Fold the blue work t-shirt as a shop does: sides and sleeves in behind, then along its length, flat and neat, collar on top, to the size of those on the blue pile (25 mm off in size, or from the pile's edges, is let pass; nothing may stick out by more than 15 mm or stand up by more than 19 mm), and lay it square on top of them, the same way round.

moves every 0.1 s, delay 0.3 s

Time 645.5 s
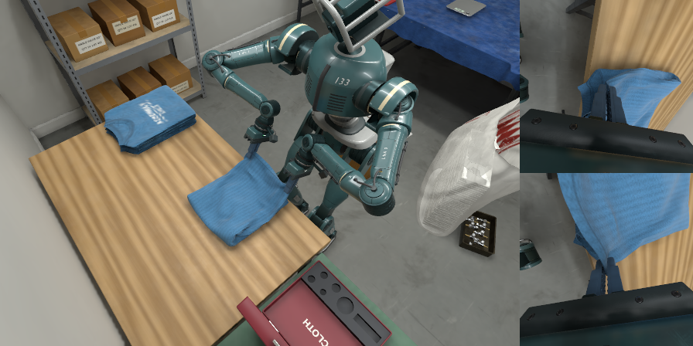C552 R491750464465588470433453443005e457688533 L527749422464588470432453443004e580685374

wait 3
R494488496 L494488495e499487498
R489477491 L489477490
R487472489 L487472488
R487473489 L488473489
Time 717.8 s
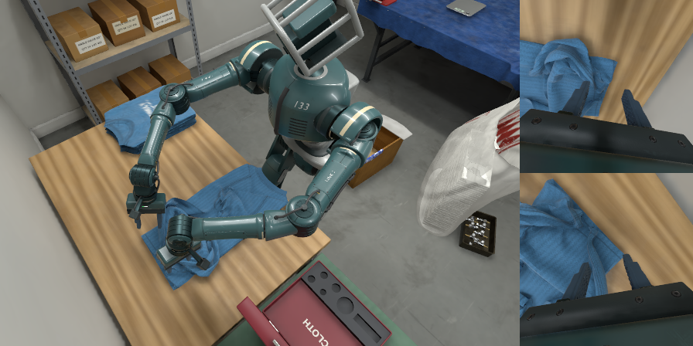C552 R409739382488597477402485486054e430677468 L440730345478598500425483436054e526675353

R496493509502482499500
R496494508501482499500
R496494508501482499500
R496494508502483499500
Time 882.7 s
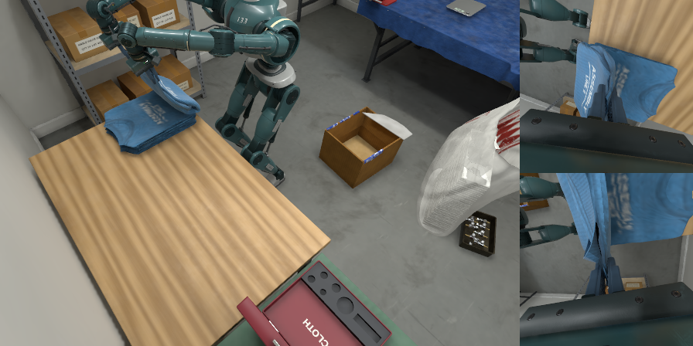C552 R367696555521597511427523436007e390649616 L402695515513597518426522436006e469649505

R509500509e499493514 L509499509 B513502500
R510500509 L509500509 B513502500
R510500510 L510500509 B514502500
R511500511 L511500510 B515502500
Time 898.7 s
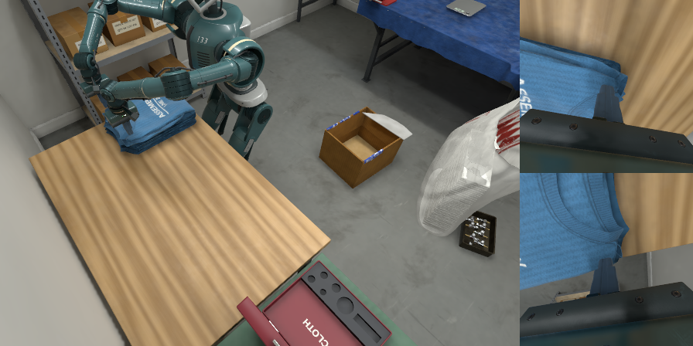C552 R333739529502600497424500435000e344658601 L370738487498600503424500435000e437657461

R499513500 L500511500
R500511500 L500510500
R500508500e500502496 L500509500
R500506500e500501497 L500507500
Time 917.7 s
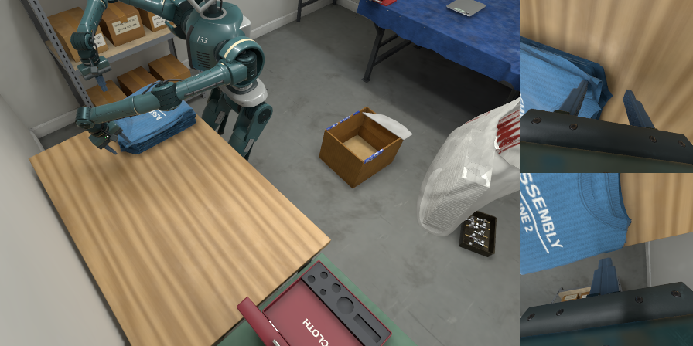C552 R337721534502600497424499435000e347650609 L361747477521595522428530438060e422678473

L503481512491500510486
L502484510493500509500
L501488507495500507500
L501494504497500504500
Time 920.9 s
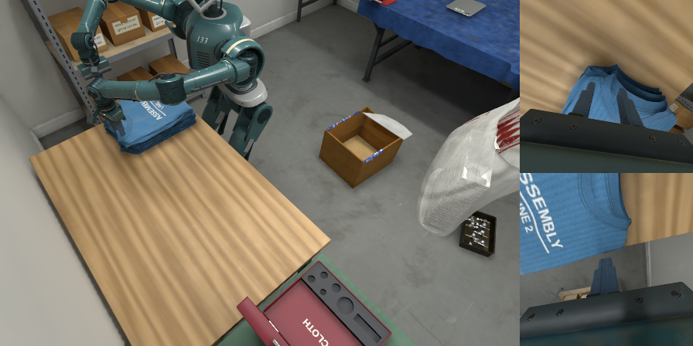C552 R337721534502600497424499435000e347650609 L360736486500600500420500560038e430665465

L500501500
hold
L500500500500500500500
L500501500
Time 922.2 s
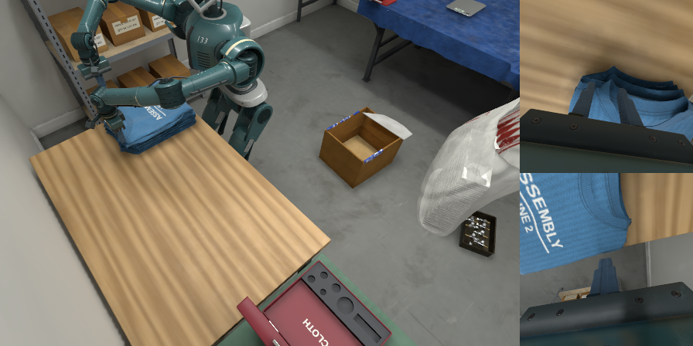C552 R337721534502600497424499435000e347650609 L359745486500600500435500576038e428670466

hold
L500500500500500500497
hold
L500500500500500500497
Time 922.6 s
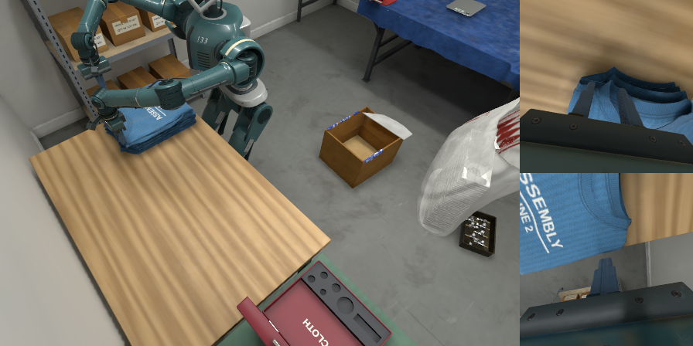C552 R337721534502600497424499435000e347650609 L359747486500600500435500576038e428671466

hold
L501500500500500500497
hold
L500499499
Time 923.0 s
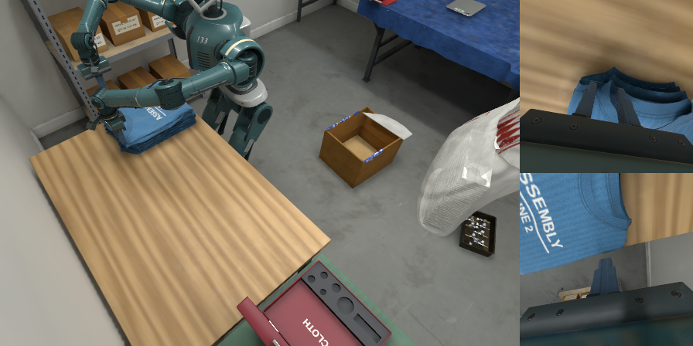C552 R337721534502600497424499435000e347650609 L359747486500600500435500576032e428671466

hold
L500500500
L500500500500500500497
hold
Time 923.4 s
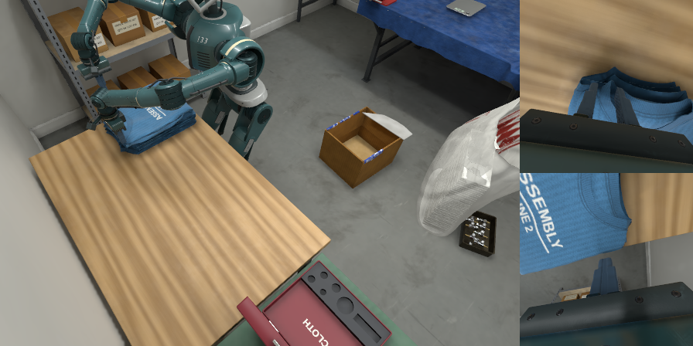C552 R337721534502600497424499435000e347650609 L359746486500600500435500576029e428671466

hold
L501500500
hold
hold
hold
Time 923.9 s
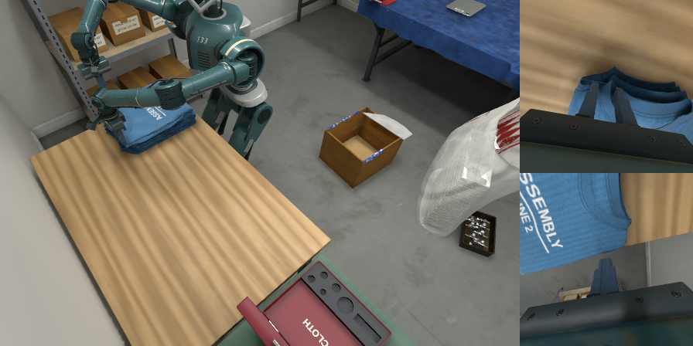C552 R337721534502600497424499435000e347650609 L359746486500600500435500576026e428671466

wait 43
L500500500500500500496
hold
hold
L500500499
hold
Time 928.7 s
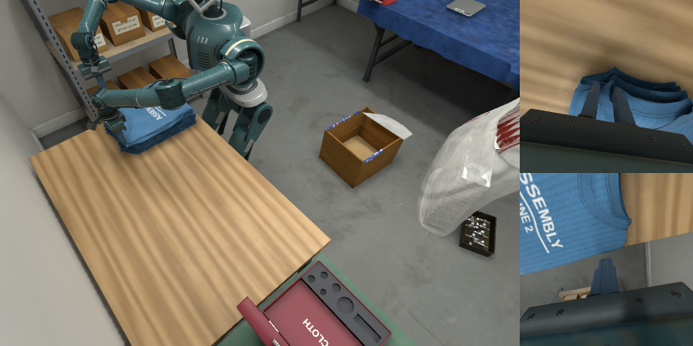C552 R337721534502600497424499435000e347650609 L359746486500600500435500576022e428671466

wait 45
L500500500500500500496
hold
hold
hold
L500500500500500500497
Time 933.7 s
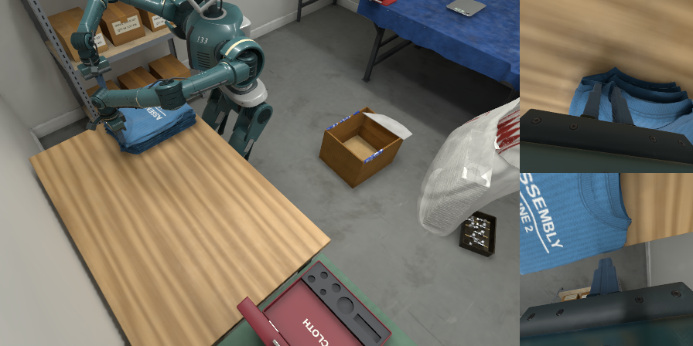C552 R337721534502600497424499435000e347650609 L359746486500600500435500576018e428671466

hold
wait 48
L501500500500500500497
hold
L500500499
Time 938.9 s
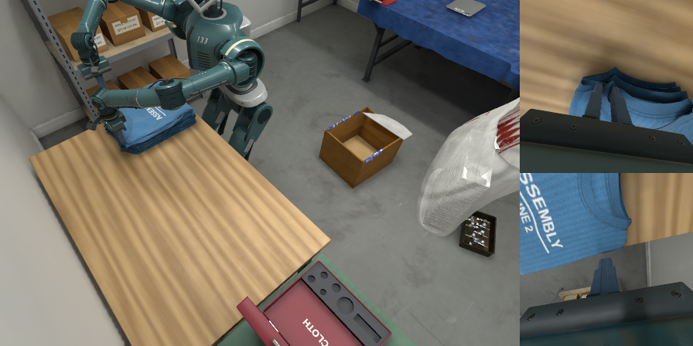C552 R337721534502600497424499435000e347650609 L359746486500600500435500576015e428671466

hold
hold
hold
hold
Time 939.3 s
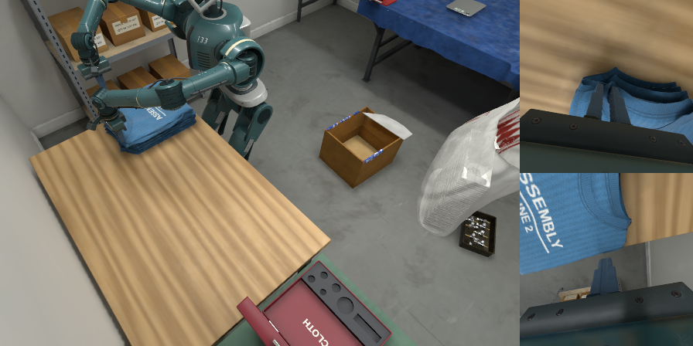C552 R337721534502600497424499435000e347650609 L359746486500600500435500576012e428671466

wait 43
L500500500500500500494
L500500500500500500494
hold
L500500500500500500495
hold
hold
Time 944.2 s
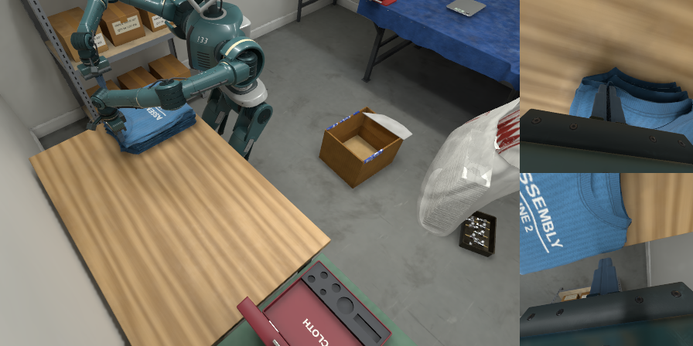C552 R337721534502600497424499435000e347650609 L359746486500600500435500576003e428671466

hold
hold
L501500499
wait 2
L500499499
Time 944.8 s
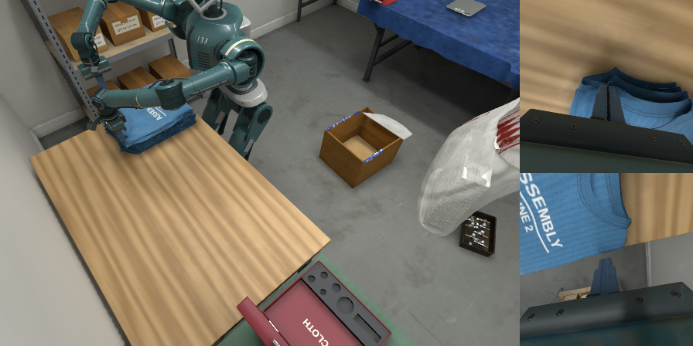C552 R337721534502600497424499435000e347650609 L359747486500600500435500576002e428671466

hold
hold
hold
L500499498
L500499497
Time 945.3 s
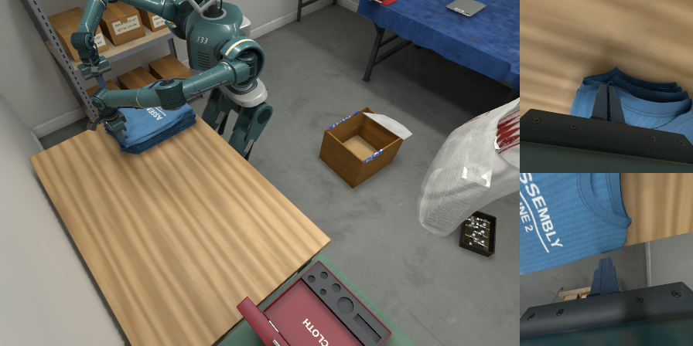C552 R337721534502600497424499435000e347650609 L359746485500600500435500576002e428671465

L500498497
L500499497
L500499496
L500500496
L500500497
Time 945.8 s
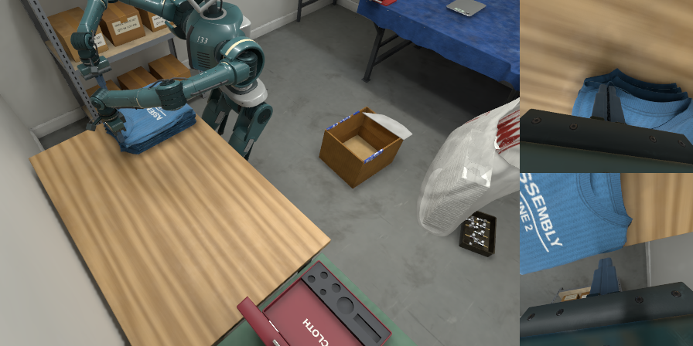C552 R337721534502600497424499435000e347650609 L359746484500600500435500576002e429671465

L500500497
hold
hold
hold
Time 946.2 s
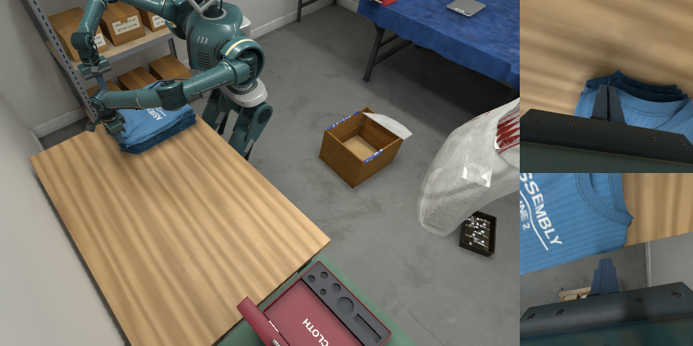C552 R337721534502600497424499435000e347650609 L359746483500600500435500576002e429671465

hold
L499501501
L498501502
L498501502
L498501502
L498501502
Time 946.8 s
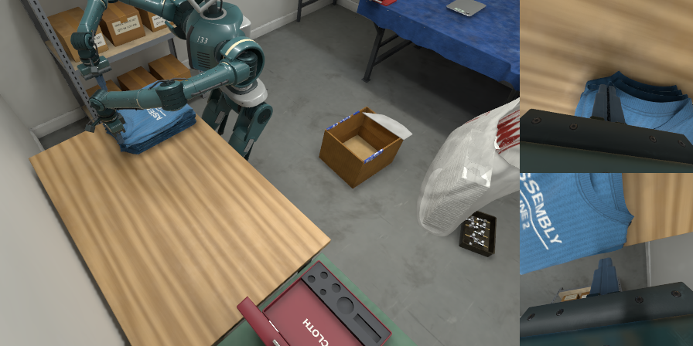C552 R337721534502600497424499435000e347650609 L359746483500600500435500576002e429671465

hold
hold
hold
hold
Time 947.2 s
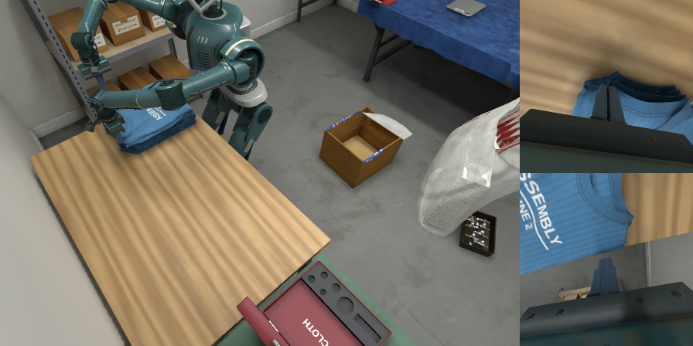C552 R337721534502600497424499435000e347650609 L358746483500600500435500576002e428671466

L499499502500500500511
L498498503500500500518
L498497503
L498496503500500500509
L498495503
L498494502
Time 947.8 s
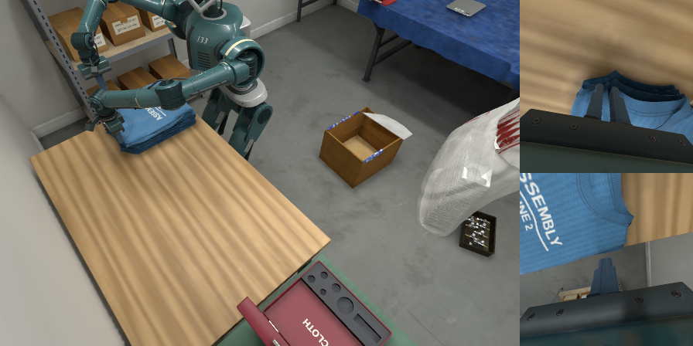C552 R337721534502600497424499435000e347650609 L358746484500600500435500576017e428671466

L498491501
L499487501
L501482500
L502481500500500500503
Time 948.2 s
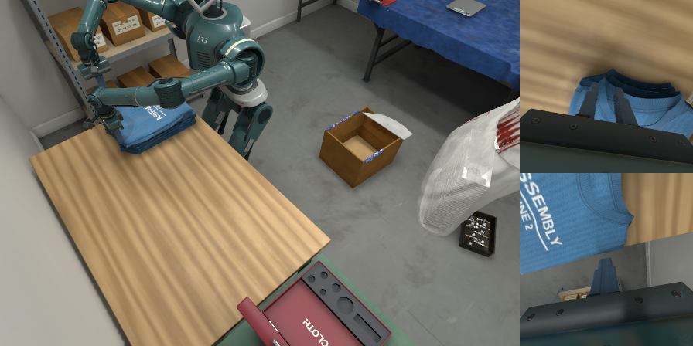C552 R337721534502600497424499435000e347650609 L357744485500600500435500576026e427670467

L502487500
hold
hold
hold
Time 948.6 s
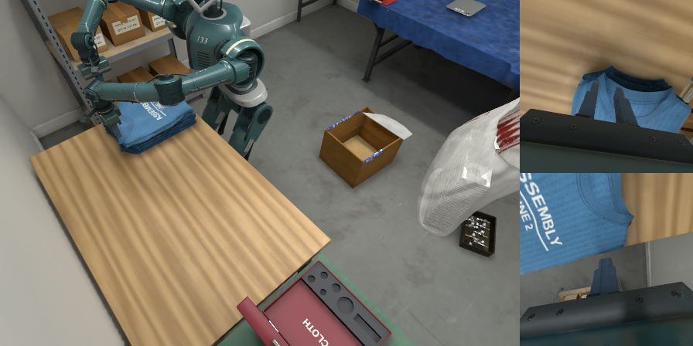C552 R337721534502600497424499435000e347650609 L357737485500600500435500576029e428667467

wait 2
R502498502 L504494503500493500500
R504496503501500500500 L509488506500487500500
R505494504 L511484506500484500500
R506494504 L511485506500484499500
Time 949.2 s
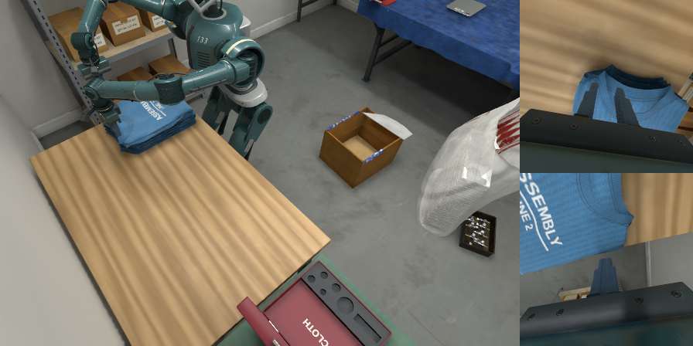C552 R337721534502600497424499435000e347650609 L358736486500600500435500576029e428666467

R505495504501500501500 L511485506500484499500
R505495504 L511486507500484500500e508484497
R506495504 L512486506500484500500
R505495504501500500500 L511486506500484500500
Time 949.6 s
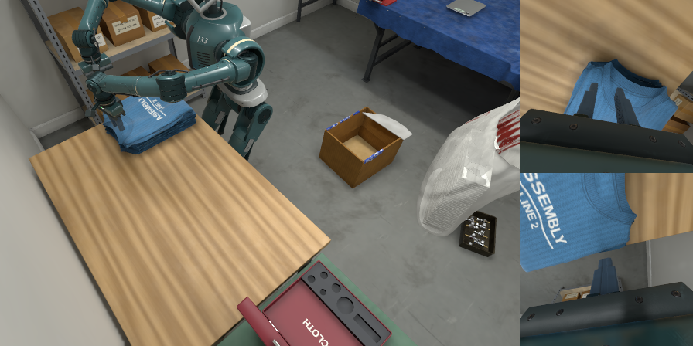C552 R339719535502600498424500435000e347649610 L362730488500600500420500560029e431661465

R505495504 L511486506500484500500
R505495504501500500500 L511485506500484500500
R506495504 L512488507500483499500
R506495505 L512491507501482499500
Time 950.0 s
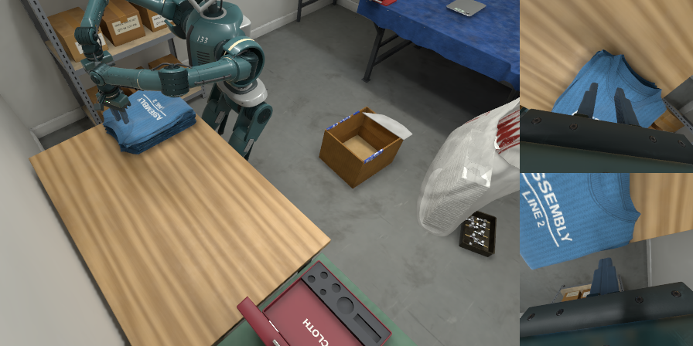C552 R341716537501600499424500435000e348647611 L367724491500600500408500539029e435655463

R506496505 L512493507501482500500
R507497505 L512493507500482500500
R507497505 L513493507500482500500
R506496505 L513493507500482500500e508487501
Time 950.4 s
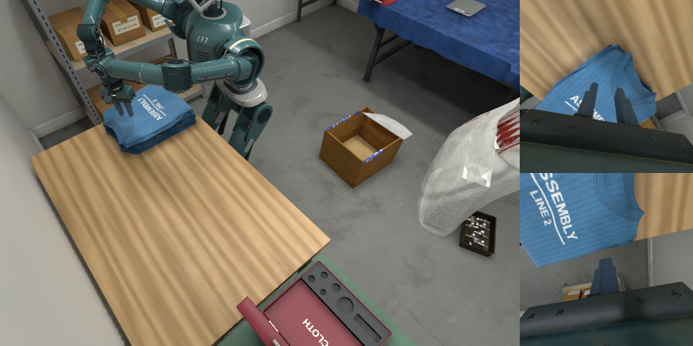C552 R343714539500600500424500435000e349646613 L372718494501600500401501514029e438650462

R506496505 L512493506500482500500
R507496505 L512492507500482500500
R507496505 L512492507500482500500
R507496505 L512493507500482500500
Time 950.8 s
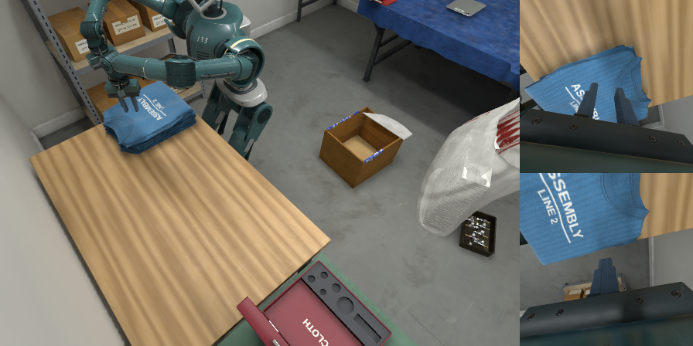C552 R346713541501600500424500435000e349645615 L377715497500600500401500487029e441646462

R506496505 L513493507501482500500
R506497505 L513492507501482500500
R507497505 L512493507500482499500
R506497505 L511494507500483499500e507487505
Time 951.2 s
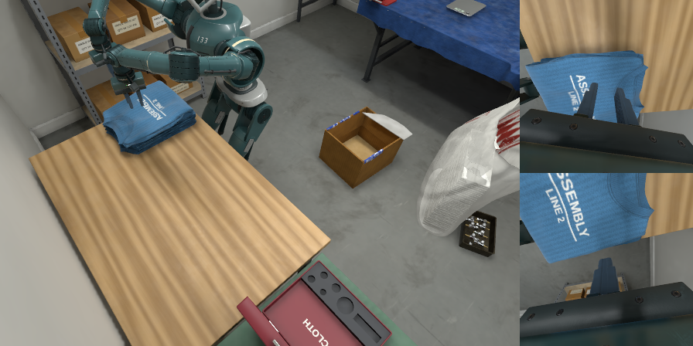C552 R349711543501600500424500435000e350644618 L383712500500600500408500460029e445641462

R504498503 L507496504500490500500
hold
R500500500
hold
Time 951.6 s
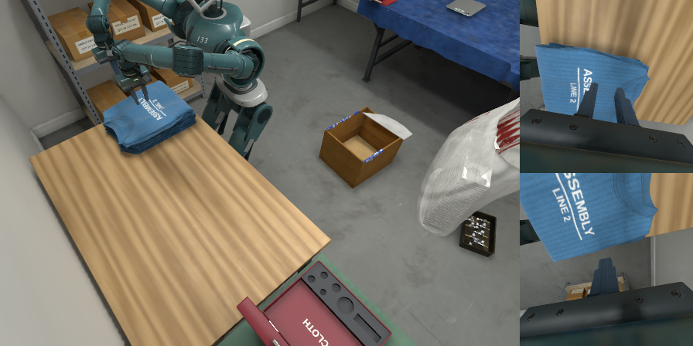C552 R352709545501600500424500435000e350644620 L388709502500600500422501437029e448636463

R501500502 L502500501500500500471
R508502507e503496505 L509502507
R515504514500500501500 L516504514
R519505517 L519504517
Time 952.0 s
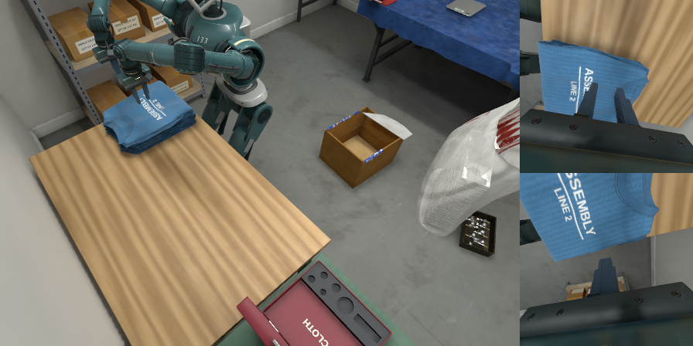C552 R352709545501600500424500435000e350644620 L389709503500600500424500435029e449635463

R519505517 L519504517
R519505517 L519505517
R519505517501499500500 L520505517
R519505518 L520505517
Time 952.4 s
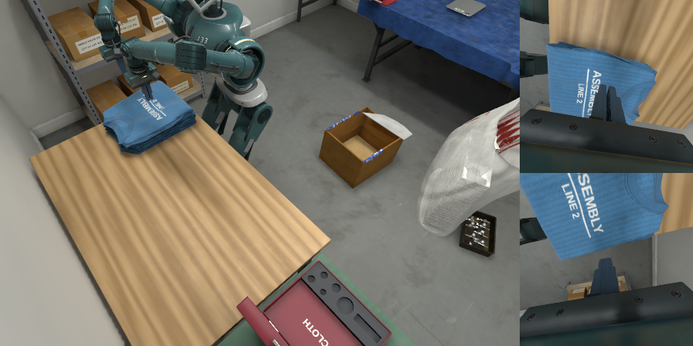C552 R358710550500600500424500435000e352643625 L394710508500600500424500435000e451634463

R518505516 L518505516
R511503510 L511503510
L504501503
R500500500500500500500 L501500500500500499500
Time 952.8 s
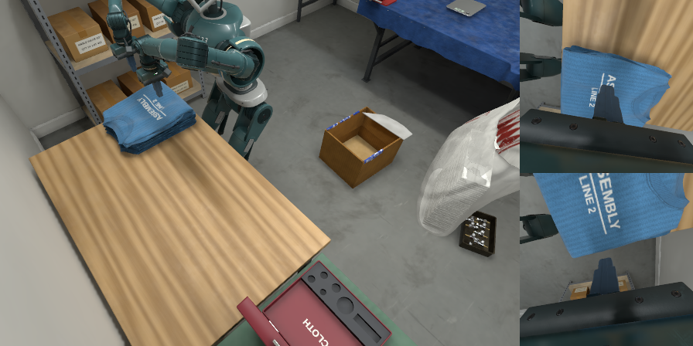C552 R366713557500600500424500435000e353644630 L403712515500600500424500435000e452632464

hold
hold
hold
hold
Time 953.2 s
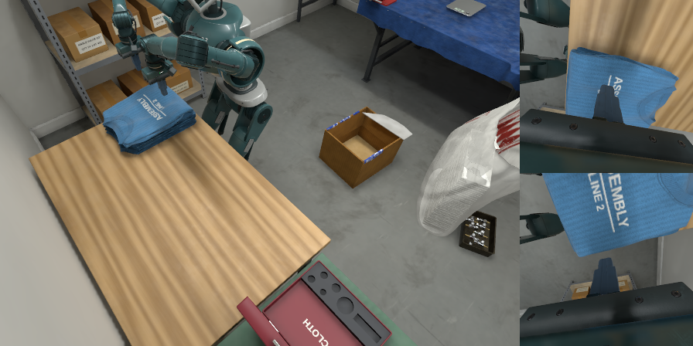C552 R369713560500600500424500435000e353645632 L406713517500600500424500435000e452631465

L503506502e499497503
L508513505
L510516506500500501500
L510516506
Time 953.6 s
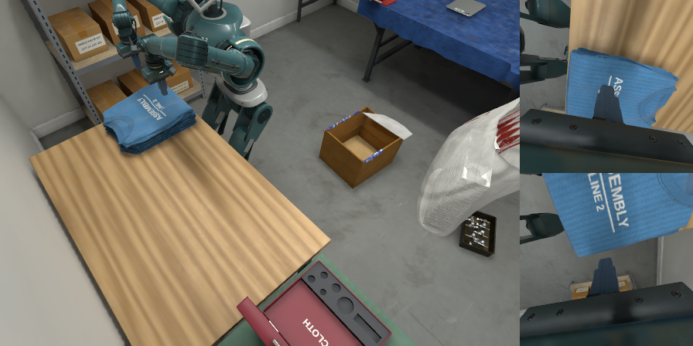C552 R369713560500600500424500435000e353645632 L406713517501600500424501435000e452631465

L510515506
L510515506
L510515506
L509515506
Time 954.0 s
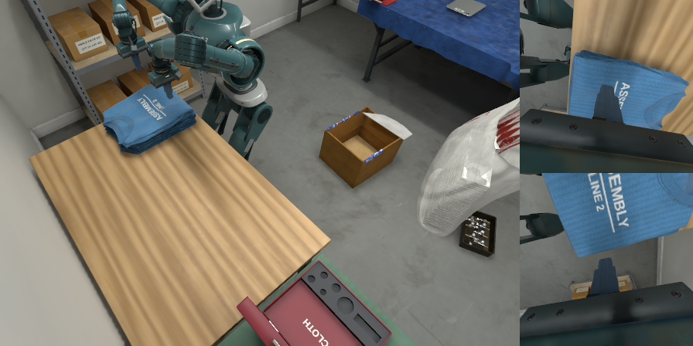C552 R369713560500600500424500435000e353645632 L411720520500600500424500435000e450631466

L508516504
L506516503
L505516504
L505516503
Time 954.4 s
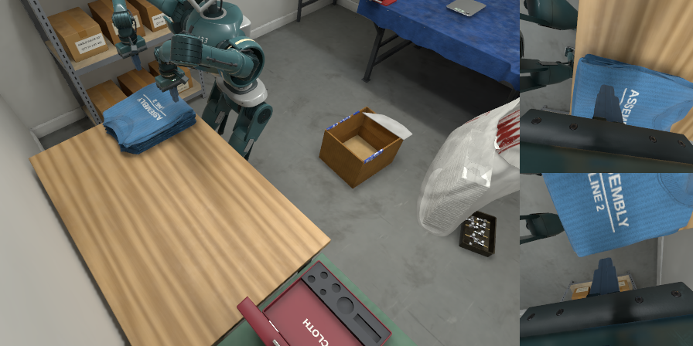C552 R369713560500600500424500435000e353645632 L415726522500600500424500435000e447632467

L505516503
L505516503
L503515502e491502507
L502513501e492502506
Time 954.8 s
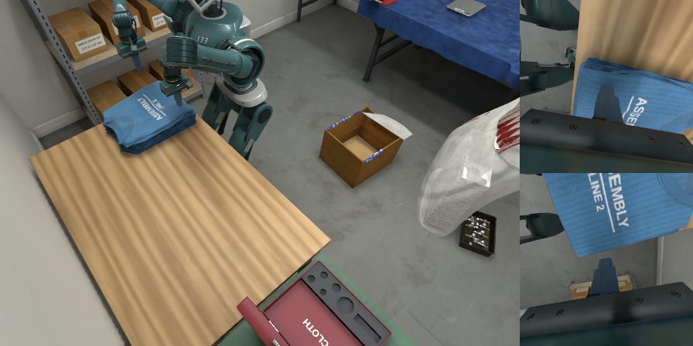C552 R369713560500600500424500435000e353645632 L417733524500600500424500435000e443634469

L501513501
L500514501
L499515500
L500515500
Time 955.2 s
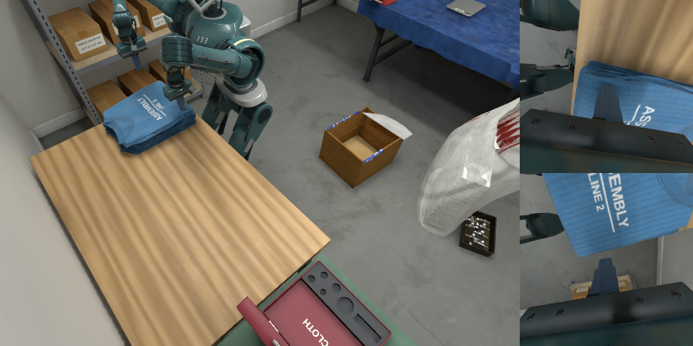C552 R369713560500600500424500435000e353645632 L418740524500600500424500435000e439636472

L500510500
L500503500
hold
hold
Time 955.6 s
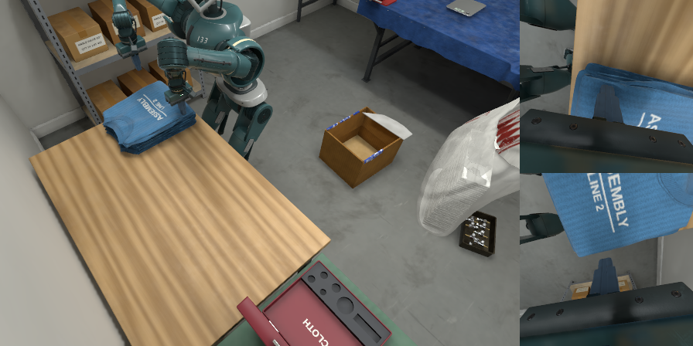C552 R369713560500600500424500435000e353645632 L418746525500600500424500435000e435639473

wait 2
L500501500
L500502500
hold
L500502500
L500503500
hold
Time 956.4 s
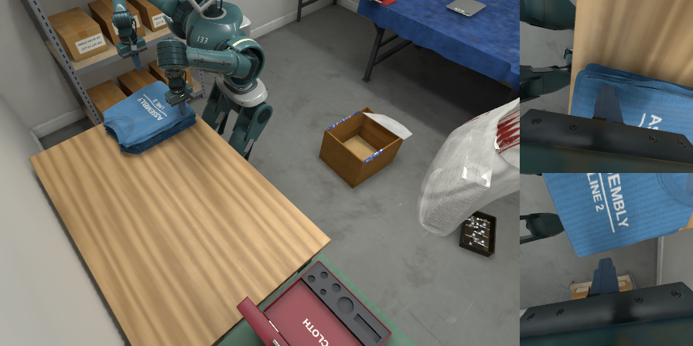C552 R369713560500600500424500435000e353645632 L418746525500600500424500435000e435640473

hold
hold
L500503500
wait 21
L500493499
L501485499
L500482499
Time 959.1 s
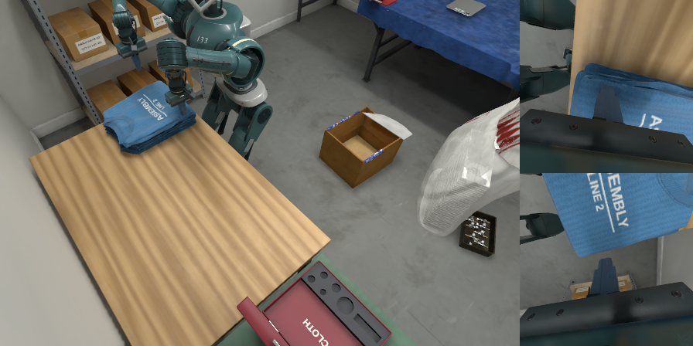C552 R369713560500600500424500435000e353645632 L418747525500600500424500435000e434640473

L499482499
L499483500
L499483500
L497483499
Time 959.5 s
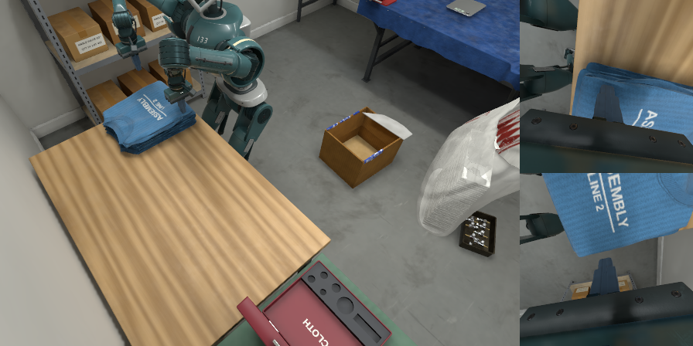C552 R369713560500600500424500435000e353645632 L418742524500600500424500435000e438637472

L495483497
L494483497
L494483497
L495483498
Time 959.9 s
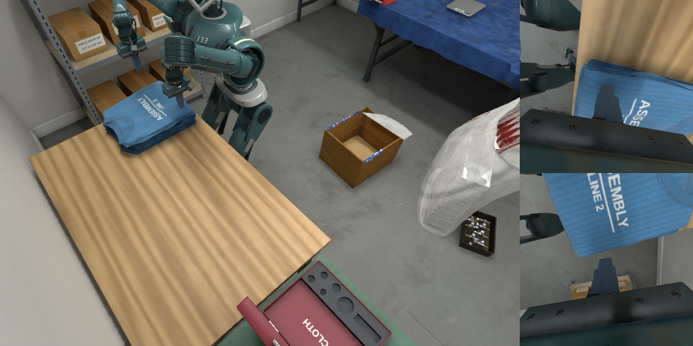C552 R369713560500600500424500435000e353645632 L418734524500600500424500435000e442634470

L495483498
L495483498e509493499
L495484497
L496490498
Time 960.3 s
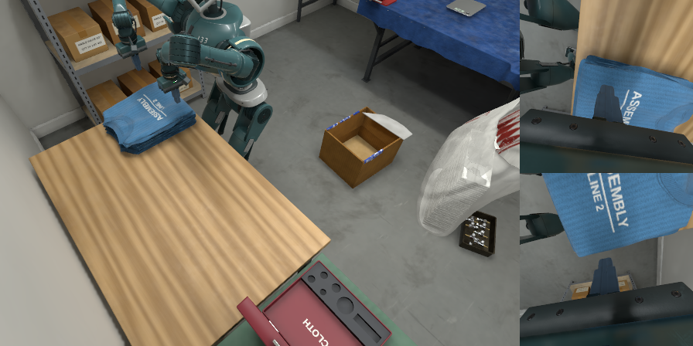C552 R369713560500600500424500435000e353645632 L415727523500600500424500435000e447632468

L499497499
hold
hold
hold
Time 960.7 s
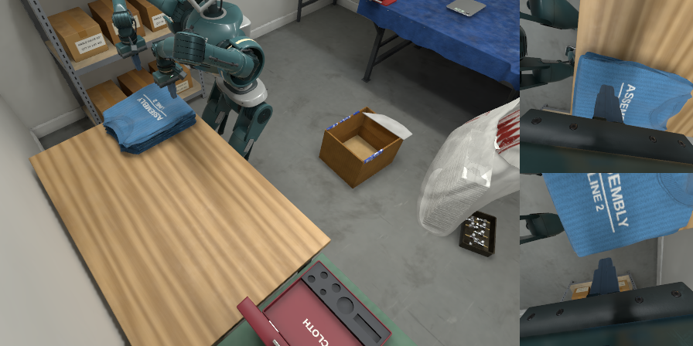C552 R369713560500600500424500435000e353645632 L413720522500600500424500435000e450630467

R501508498499500499534 L499504503501500501522
R502515497497500497500 L497507506503500503500
R502518496496500497500 L497509506504500503500
R501517496496501497500 L497509506504500503500
R502517495496501497500 L497509506503500503500
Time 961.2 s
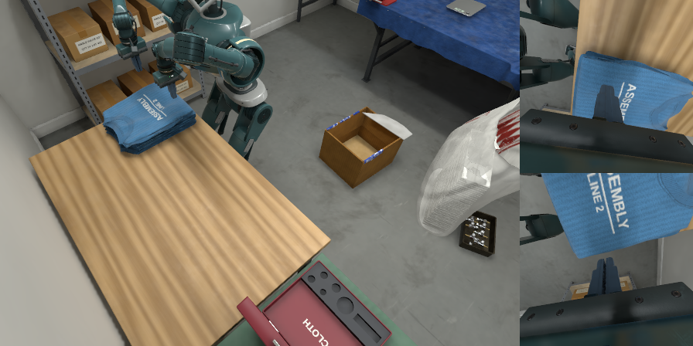C552 R370715559501600499424500435006e353645632 L413721523499600501424500435002e449630467

R502518495496500497500 L497509506503500503500
R502518496496500497500 L497509506503500503500
R502517497497500497500 L497509506503500503500
R501518498498500498500e497506498 L498513504502500502500
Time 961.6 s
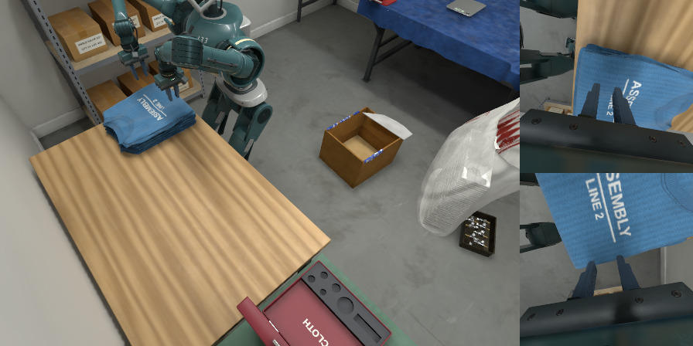C552 R370723557505600493424500435034e351650633 L412725526494600507424500435022e448632467

R500519499 L499518501
R500520499 L500520500
R500519500 L500519500
R500516500 L500516500
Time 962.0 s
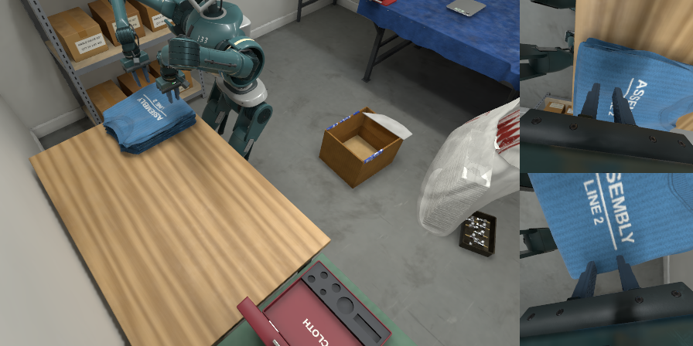C552 R371731557509599490424500435034e349654633 L411730528491599510424500435022e445634467

R500513500 L499513500e493504504
R500511500e497511499 L500512500e494503504
R500511500e497513500 L500512500e494504503
R499513499 L500514500
